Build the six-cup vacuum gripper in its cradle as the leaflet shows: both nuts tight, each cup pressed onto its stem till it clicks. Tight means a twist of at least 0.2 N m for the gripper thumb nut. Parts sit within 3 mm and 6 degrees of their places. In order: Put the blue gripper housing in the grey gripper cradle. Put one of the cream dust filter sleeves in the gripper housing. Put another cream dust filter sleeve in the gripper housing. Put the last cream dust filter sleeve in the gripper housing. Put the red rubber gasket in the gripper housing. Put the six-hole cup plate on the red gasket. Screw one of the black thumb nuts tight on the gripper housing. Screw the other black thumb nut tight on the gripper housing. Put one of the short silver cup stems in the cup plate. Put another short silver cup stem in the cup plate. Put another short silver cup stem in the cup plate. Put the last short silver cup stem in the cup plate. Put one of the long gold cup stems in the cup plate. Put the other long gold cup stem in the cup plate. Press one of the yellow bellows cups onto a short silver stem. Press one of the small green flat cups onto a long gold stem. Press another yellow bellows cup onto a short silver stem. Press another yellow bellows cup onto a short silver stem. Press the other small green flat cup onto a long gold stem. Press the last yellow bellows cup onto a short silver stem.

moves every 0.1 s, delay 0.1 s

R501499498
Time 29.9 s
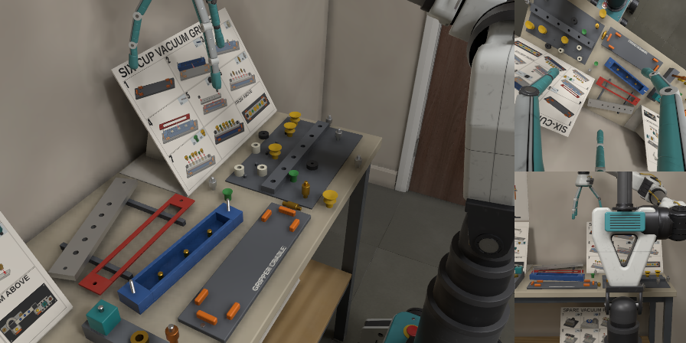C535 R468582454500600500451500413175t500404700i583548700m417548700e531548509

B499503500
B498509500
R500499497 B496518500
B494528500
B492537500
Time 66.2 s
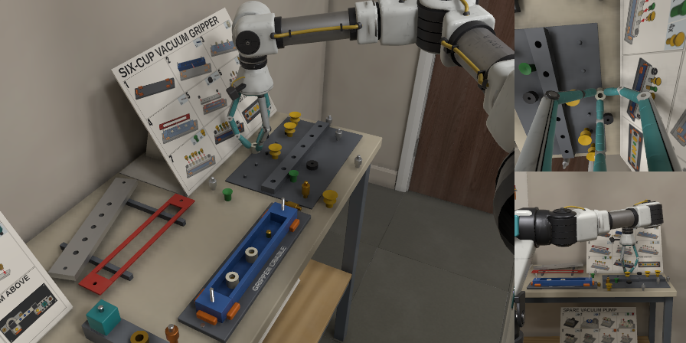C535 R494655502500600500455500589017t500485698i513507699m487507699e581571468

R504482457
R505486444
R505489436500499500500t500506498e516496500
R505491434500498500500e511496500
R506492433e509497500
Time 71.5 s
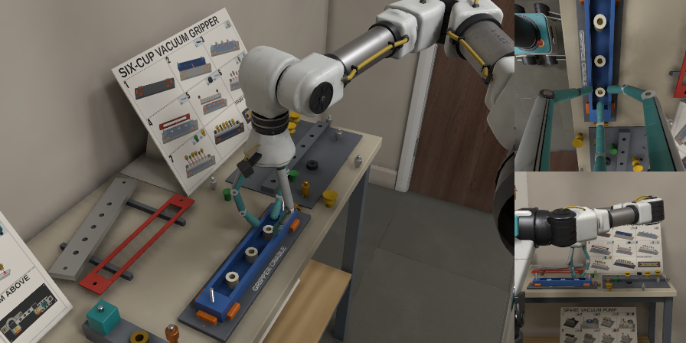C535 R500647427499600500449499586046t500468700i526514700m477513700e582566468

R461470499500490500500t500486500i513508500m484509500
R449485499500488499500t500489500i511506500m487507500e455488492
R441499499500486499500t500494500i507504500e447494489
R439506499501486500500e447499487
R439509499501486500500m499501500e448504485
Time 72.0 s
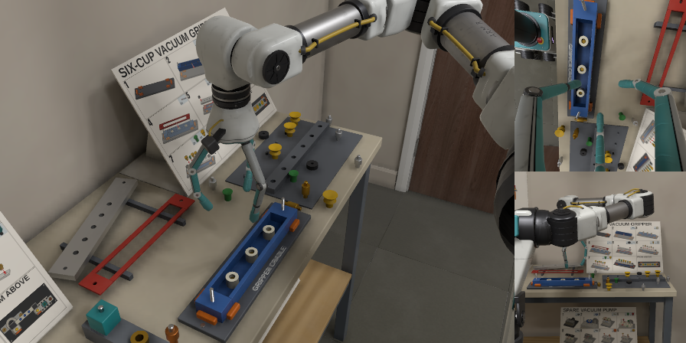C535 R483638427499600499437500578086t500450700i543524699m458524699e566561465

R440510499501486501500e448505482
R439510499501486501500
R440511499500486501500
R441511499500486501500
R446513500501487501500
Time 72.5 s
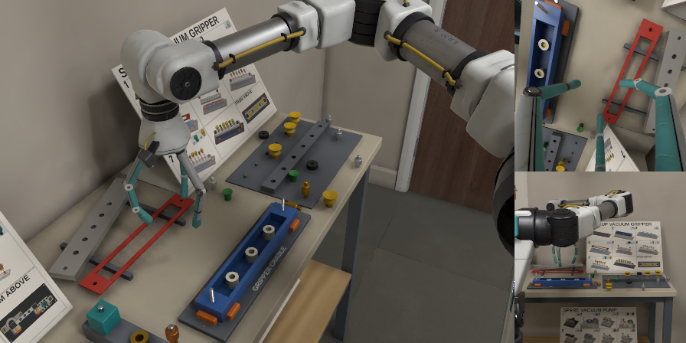C535 R455643427500600500422501562087t500450699i543525700m457525699e542563457

R459515500501489501500
R474516499501492501500e478510485
R488512499
R496507499
R500503499
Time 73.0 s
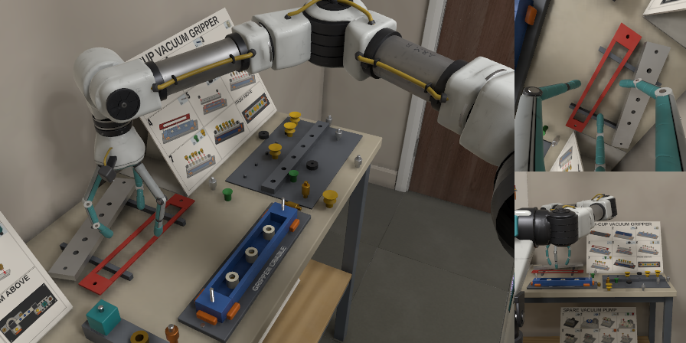C535 R438650428500600500413500549087t500450699i543525700m457525699e527568448

R500501499
hold
hold
hold
R501507499
R501515499
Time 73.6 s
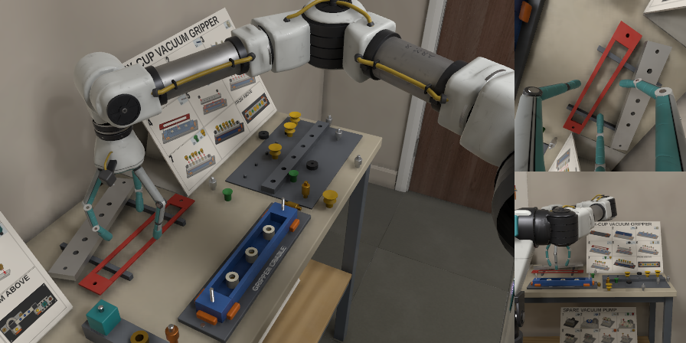C535 R437651428500600500413500549087t500450699i543525700m457525699e528568448

R501519499
R501516499
R501510499
hold
hold
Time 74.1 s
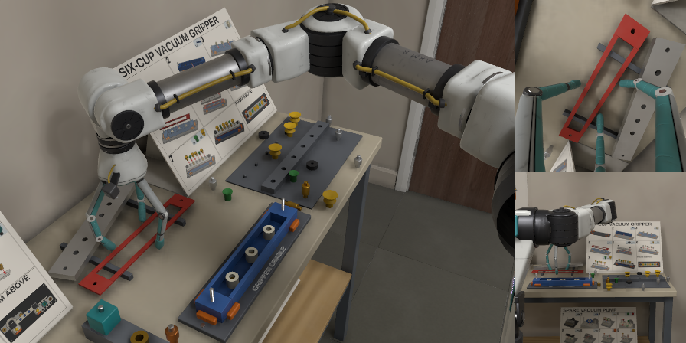C535 R438658428500600500413500549087t500450699i543525700m457525699e527572448

hold
hold
Rt500506500i495497500m505497500
hold
Rt500506500
Rt500505500i496498500m504498500
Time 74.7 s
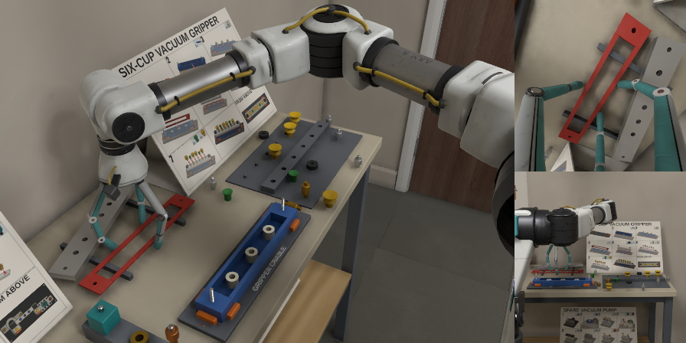C535 R438658428500600500413500549077t500456699i539522700m461522699e527572448

Rt500504500i496498500m504498500
Rt500504500i496498500m504498500
Rt500504500i496498500m504498500
Rt500505500i496498500m503498500
Ri496497500m503497500
Ri496496499m503496499
Ri497496499
hold
Ri499497500m502497500
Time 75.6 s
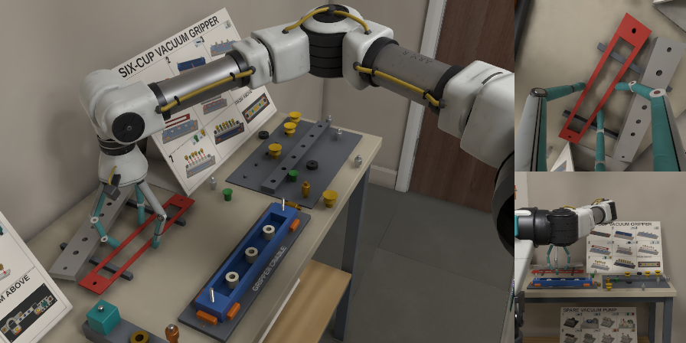C535 R438658428500600500413500549066t500460700i533520699m466520699e527572448

R501497499
R502489498
R506479497
R519472494e513485509
R533471490e525482516
R546476487e534485521
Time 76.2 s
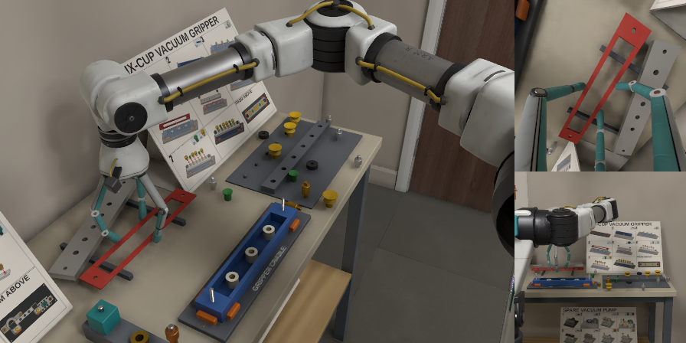C535 R441652427499600500413499549066t500460700i534520700m466520700e532567452

R553482484e538490522
R555486484e539494521
R556487483e539495519
R556487483e539495517
R556488483e539494515
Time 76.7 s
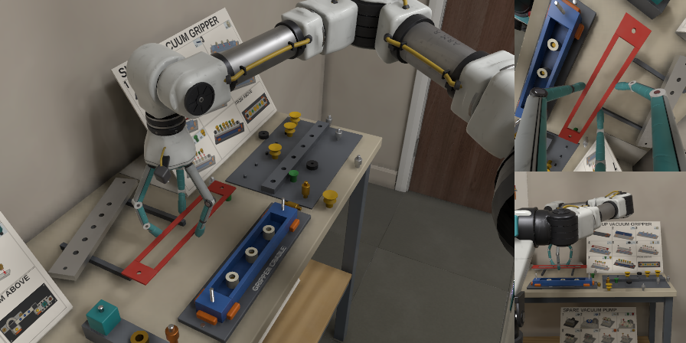C535 R462645421499600501413499549066t500460700i534520700m466520700e547564459

R555489484
R552491485
R541495487
R529500490
R516503494
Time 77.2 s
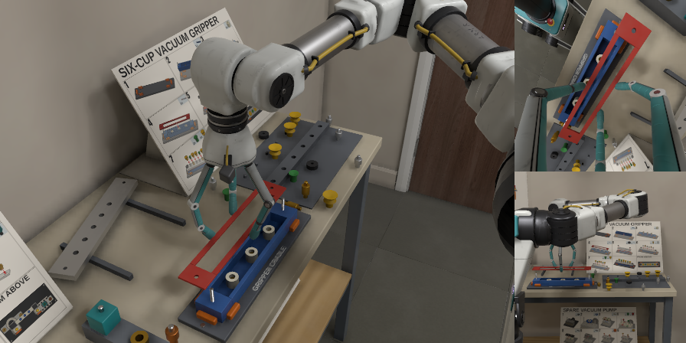C535 R487641414499600500413499549066t500460700i534520700m466520700e564562465

R507503497
R502502498
hold
hold
hold
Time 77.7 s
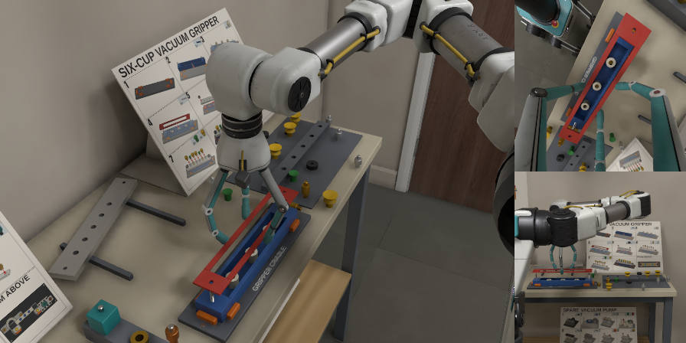C535 R490642413500600500413500549066t500460700i534520700m466520700e565563465

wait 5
R500500499
R500502499
R500504499
R500504499
R500503498500500499500
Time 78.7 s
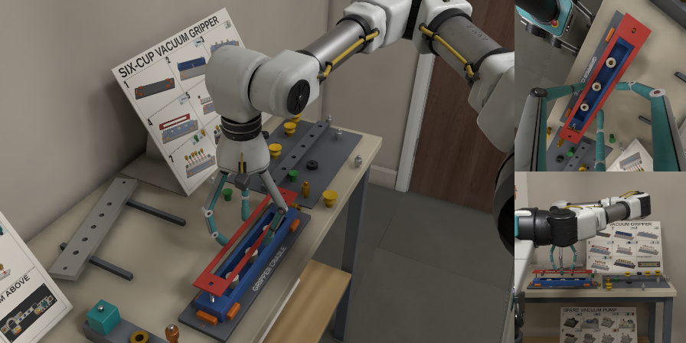C535 R490644413500600500413500549066t500460700i534520700m466520700e565564465

R500502498
hold
R500500499
R501501499
R501503499
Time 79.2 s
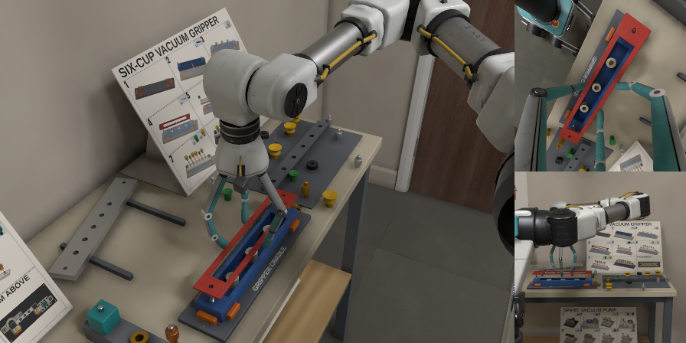C535 R490645413501600500413501549066t500460700i534520700m466520700e564564465

R501504499
R500504499
R500504498
R500505498
R500505499
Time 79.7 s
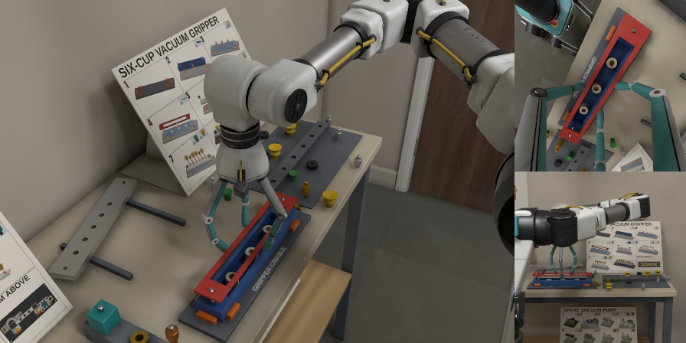C535 R490647413501600500413501549066t500460700i534520700m466520700e564565465

R501505499
R501505499
R501505499e503501501
R500504499
R500504499
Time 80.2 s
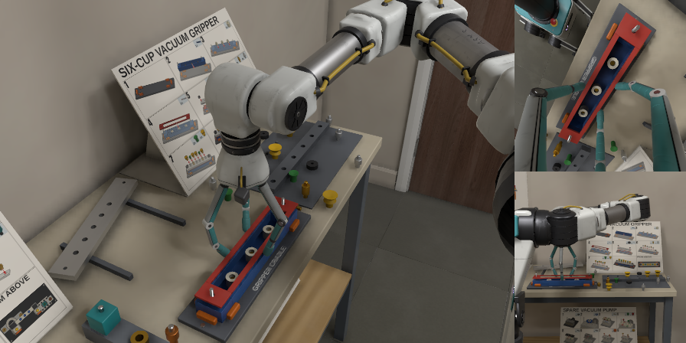C535 R490650413501600500413501549066t500460700i534520700m466520700e564566466

R500505498
R500505498
R500503498
R501501499
hold
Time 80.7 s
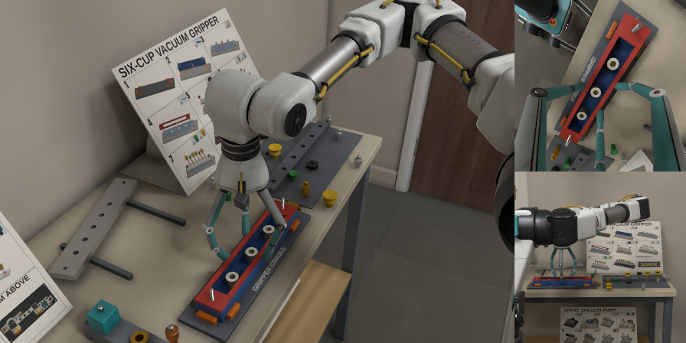C535 R490652413501600500413501549066t500460700i533520700m466520700e563567465

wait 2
Rt500503500i499498500m501498500
Rt500501500i500499500m500499500
Rt500499500i501500500m499500500
Rt500499500i501501500m499501500
Rt500498500i502501500m498501500
Rt500497500i503501500m497501500
Rt500494500i505503500m494502500
Rt500496500i505502500m495502500
hold
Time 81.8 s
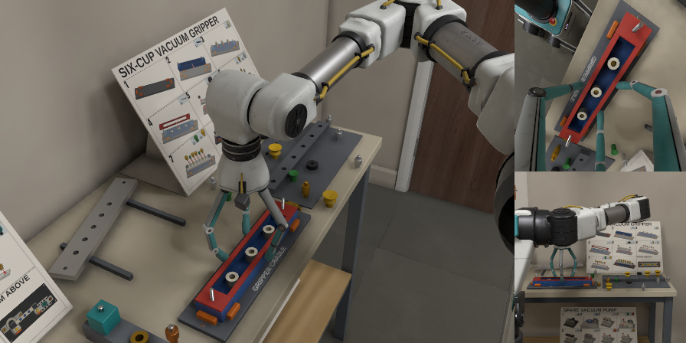C535 R490652413501600500413501549077t500454700i538522700m462522700e564567466

hold
R500497499
R498489499
R493481500500499500500
R479478505500497500500
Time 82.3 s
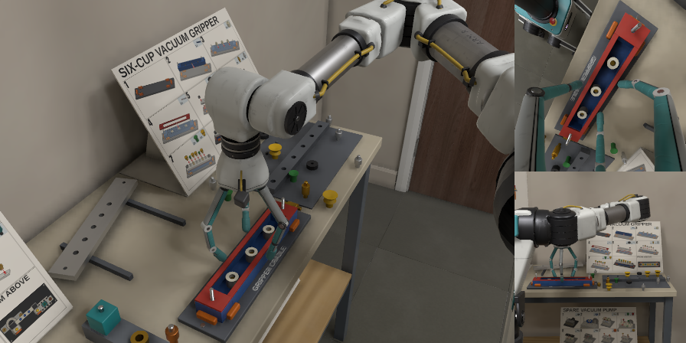C535 R489650414501600500413501549080t500454700i540523700m460523700e563566465

R463481510500495500500
R451488514500494500500e470495490
R445495516500494500500e464498487
R443499516500493501500e464501486
R442501517500493501500e463503484
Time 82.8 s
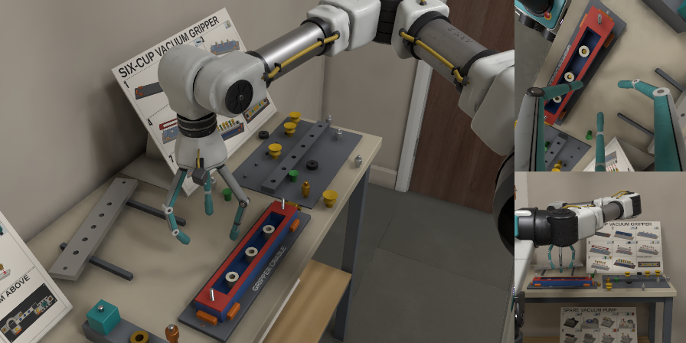C535 R468645420501600499409501541080t500454700i540523700m460523700e550564461

R442502517501493501500e461504481
R442502517501494501500e461505479
R443501516501494501500
R443501516501493501500
R443502516501493501500
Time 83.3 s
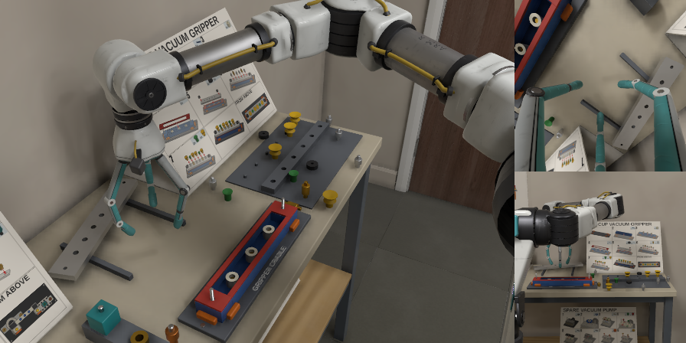C535 R442646428501600499405501531080t500454700i540523700m460523700e531566450

R443502517501493502500
R445503517501494502500e454510458
R448503516501494501500
R458505512501495501500
R471507507
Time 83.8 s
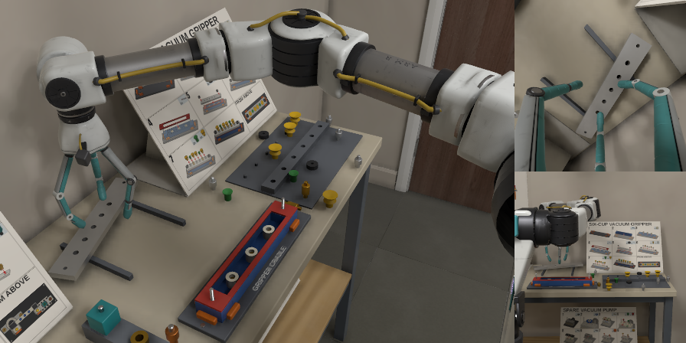C535 R418648436501600499402501522080t500454700i540523700m460523700e510571431

R485506504
R495504501501499501500
R500502500
hold
hold
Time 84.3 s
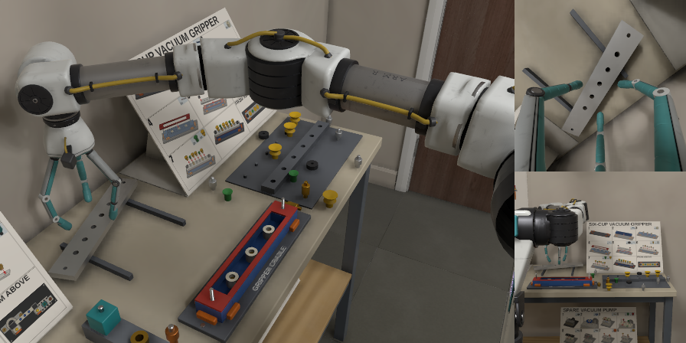C535 R414651438500600499402500520080t500454700i540523700m460523700e506573425

hold
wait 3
R502499498
hold
hold
hold
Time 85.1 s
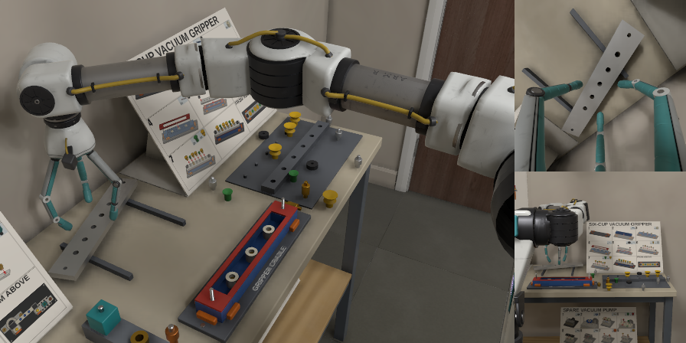C535 R414651438500600500402500520080t500454700i540523700m460523700e506573426

R502506499t500496500i503502500m496502500
R502514499
R503518499501500500500i503502500
R502515499
R502508499
hold
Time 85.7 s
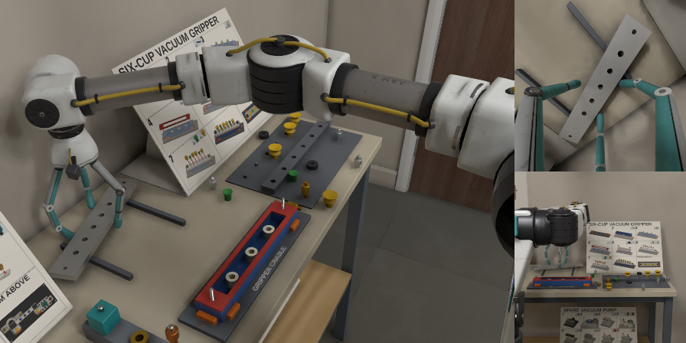C535 R414657438500600500402500520088t500450700i543525700m457525700e506577426

hold
hold
Rt500514500i489494500m510494500
Rt500517501i485491501m515491501
Rt500516501i485491501m514492501
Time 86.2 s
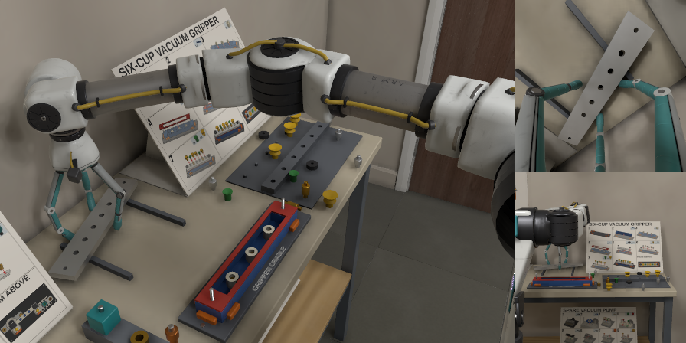C535 R414657438500600500402500520068t500461701i535521700m465521700e506577426

Rt500515500i486491501m513492501
Rt500518499i487489500m513490501
Ri488487500m512487500
Ri494487499m508486499
Ri496488499m504487499
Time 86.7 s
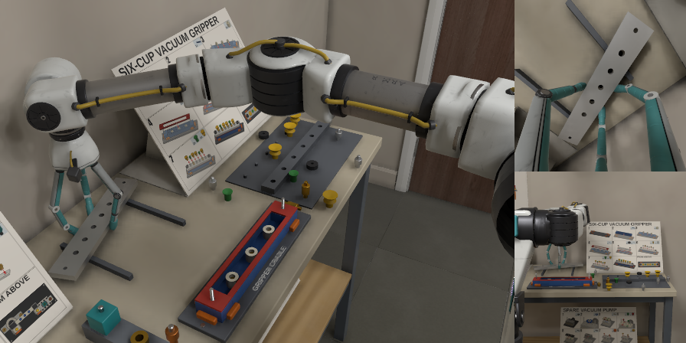C535 R414657438500600500402500520056t500462703i526520703m474520703e506577426

Ri498489499m502488499
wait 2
R502490498500501500500
R505478497500502500500
R515466492500503500500e516479519
R530460486500504500500e529473534
R544467479500506500500e538474542
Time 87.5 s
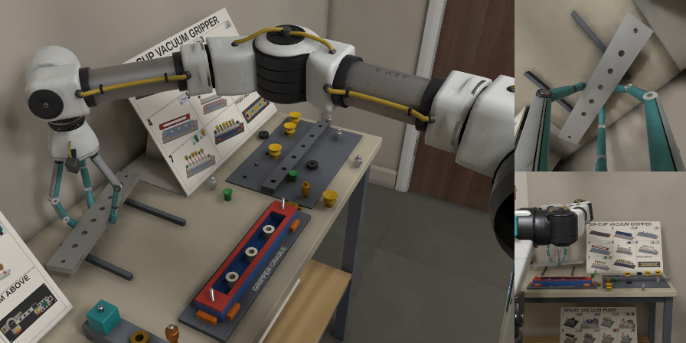C535 R417650436500600500403500523057t500462703i527520703m473519703e509573429

R553478475500507500500
R557487472500507500500
R559491472499506499500
R559492473499506499500e540493529
R560492475499506499500e538492525
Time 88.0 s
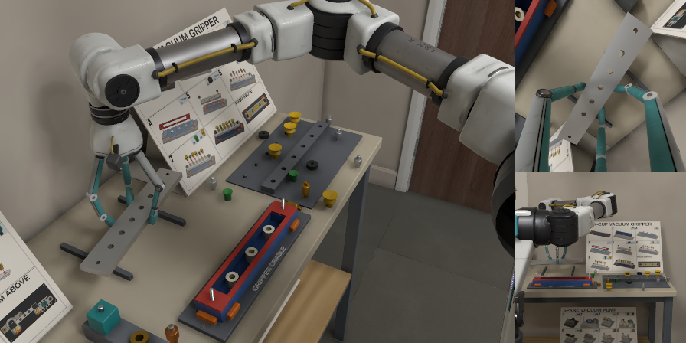C535 R443642425499600501406499533057t500462703i527520703m473519703e532564451

R561493478499507499500e539493523
R562493481499507499500e541496522
R562493484499507499500e542496520
R562492486500506499500e542497518
R561493487500506499500e542498516
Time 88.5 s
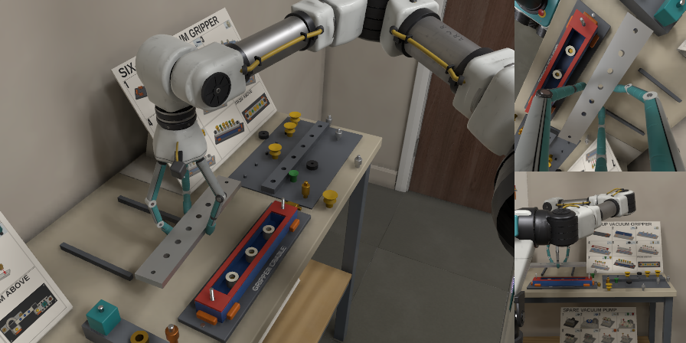C535 R470640417499600501410499543057t500462703i527520703m473519703e552561461

R557494488499506498500e540501514
R546498491499505498500e532502510
R533501493e523503507
R519503496500502499500e514502504
R508502497
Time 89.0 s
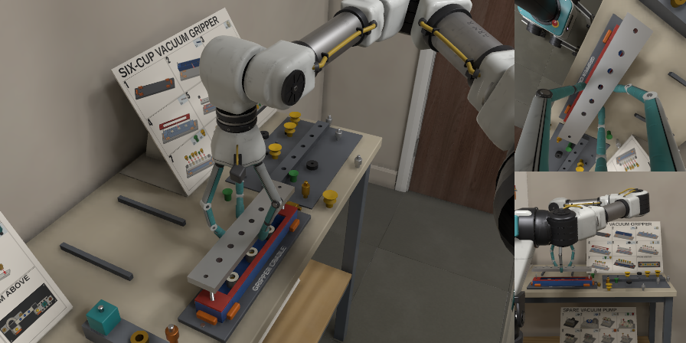C535 R489640413500600500412500548057t500462703i527520703m473519703e564561465

R502500498
R500499498
hold
R500498499
hold
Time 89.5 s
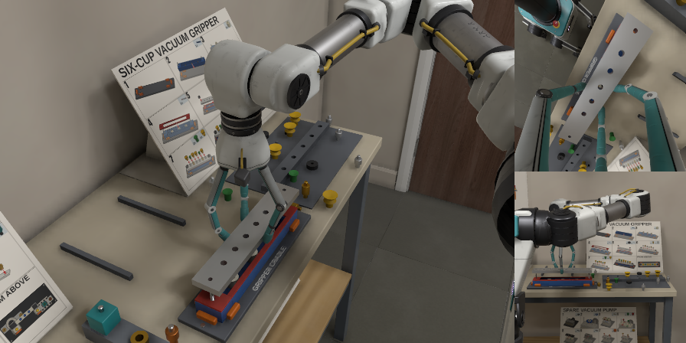C535 R490641413500600500413500549057t500462703i527520703m473519703e565561465

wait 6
R500498499
hold
hold
hold
R500498498
R500500498
R500501498500499499500
R500502499
R500501499
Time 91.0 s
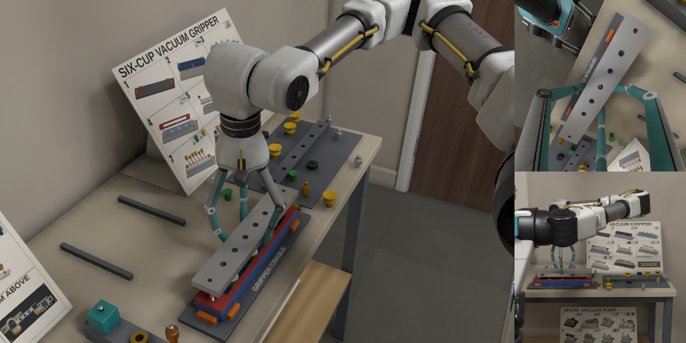C535 R490642413501600500413501549057t500462703i527520703m473519703e564562465

R500500499
R500499498
R500499498
R501500498
R501502499
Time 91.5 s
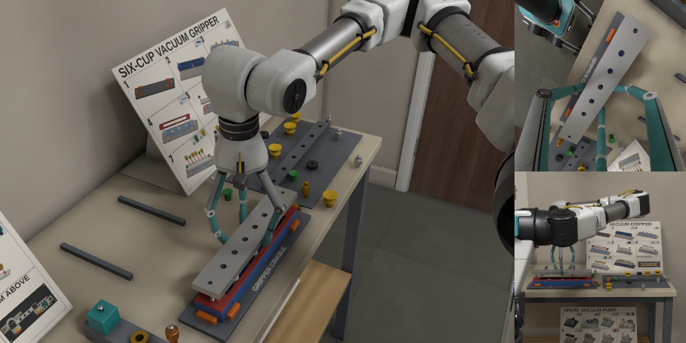C535 R489643413501600500412501548057t500462703i527520703m473519703e564562465

R501503499
R500504499
R500503499
R500503498
R501503498
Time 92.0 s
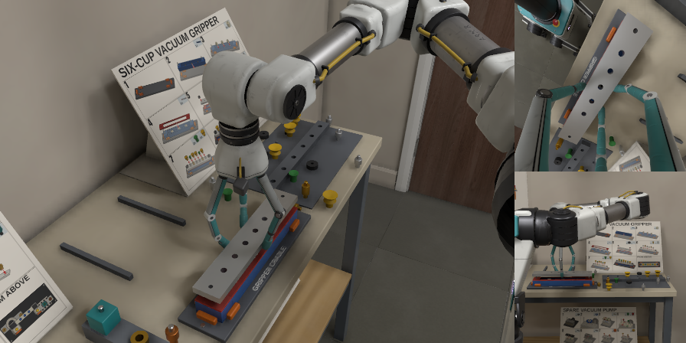C535 R490646413501600500412501548057t500462703i527520703m473519703e564563465

R501504498
R501504499
R500504499
R500503499
R500503499
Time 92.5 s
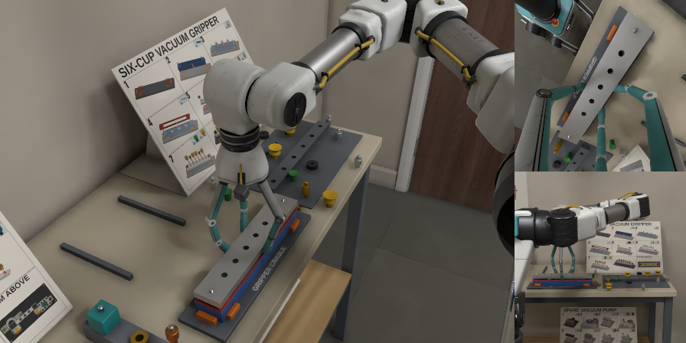C535 R490649413501600500412501548057t500462703i527520703m473519703e563565465

R500502498
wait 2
R501500499t500513498i498493499m503492499
Rt500504500i499497500m501497500
Rt500499500i501500500m499500500
Rt500499500i502500500m498500500
Rt500498500i502501500m498501500
Rt500498500i503501500m497501500
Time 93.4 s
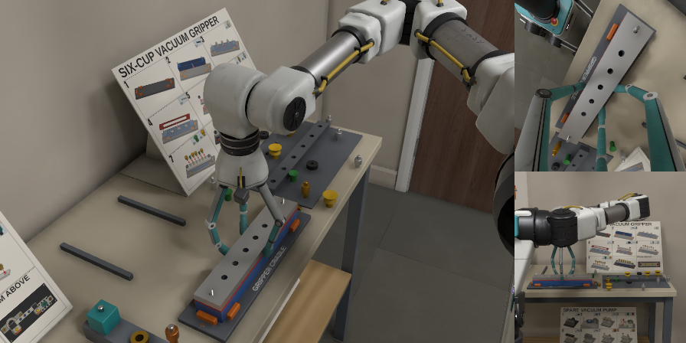C535 R490650413501600500412501548061t500460703i528521703m472521704e563566465

Rt500496499i506501499m494502499
R500499498t500496498i509501497m491502497
Rt500494497i510502497m491502497
Rt500494498i508502498m492502498
Rt500497499i504501499m496501499
